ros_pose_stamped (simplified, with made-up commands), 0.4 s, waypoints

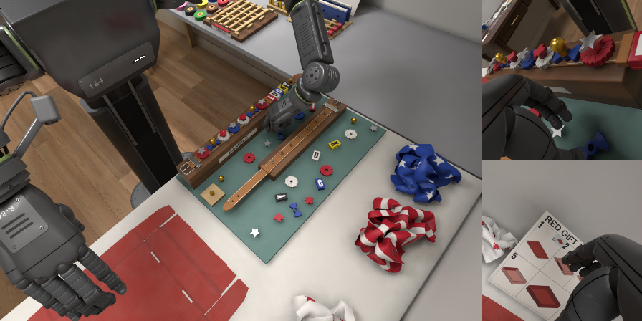R 571 -221 401, 0 0 -100, 100 0 0, 81, tips 13 -10 103, 18 89 104, 3 89 105, -11 90 102, -24 88 86. L 394 277 57, 0 0 -100, 58 81 0, 29, tips 13 -18 104, 20 -60 106, 5 -60 105, -8 -34 56, -18 -33 50. Base. Camera 772 -135 723, -46 31 -83, 67 74 -9
right_pose: {position: {x: 0.5715, y: -0.2205, z: 0.4006}, orientation: {x: -0.707, y: -0.707, z: 0.001, w: 0.000}}
right_gripper: {position: 0.0806}
right_thumb: {thumb_x: 0.0125, thumb_y: -0.0103, thumb_z: 0.1033}
right_index: {index_x: 0.0177, index_y: 0.0890, index_z: 0.1043}
right_middle: {middle_x: 0.0033, middle_y: 0.0895, middle_z: 0.1053}
right_ring: {ring_x: -0.0106, ring_y: 0.0899, ring_z: 0.1022}
right_little: {little_x: -0.0237, little_y: 0.0879, little_z: 0.0858}
left_pose: {position: {x: 0.3939, y: 0.2772, z: 0.0566}, orientation: {x: 0.306, y: 0.952, z: -0.002, w: 0.000}}
left_gripper: {position: 0.0294}
left_thumb: {thumb_x: 0.0127, thumb_y: -0.0182, thumb_z: 0.1045}
left_index: {index_x: 0.0196, index_y: -0.0600, index_z: 0.1055}
left_middle: {middle_x: 0.0052, middle_y: -0.0605, middle_z: 0.1051}
left_ring: {ring_x: -0.0083, ring_y: -0.0337, ring_z: 0.0557}
left_little: {little_x: -0.0181, little_y: -0.0330, little_z: 0.0505}
base: {forward: 0.0000, left: 0.0000, turn_left: 0.000}

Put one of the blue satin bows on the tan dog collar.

right_pose: {position: {x: 0.5715, y: -0.2202, z: 0.4006}, orientation: {x: -0.707, y: -0.707, z: 0.002, w: 0.000}}
left_pose: {position: {x: 0.3943, y: 0.2814, z: 0.0210}, orientation: {x: 0.304, y: 0.953, z: -0.001, w: 0.001}}
left_gripper: {position: 0.0296}
left_thumb: {thumb_x: 0.0128, thumb_y: -0.0174, thumb_z: 0.1046}
left_index: {index_x: 0.0196, index_y: -0.0602, index_z: 0.1055}
left_middle: {middle_x: 0.0052, middle_y: -0.0602, middle_z: 0.1053}
left_ring: {ring_x: -0.0084, ring_y: -0.0338, ring_z: 0.0550}
left_little: {little_x: -0.0174, little_y: -0.0330, little_z: 0.0504}
base: {forward: -0.0001, left: 0.0001, turn_left: 0.000}
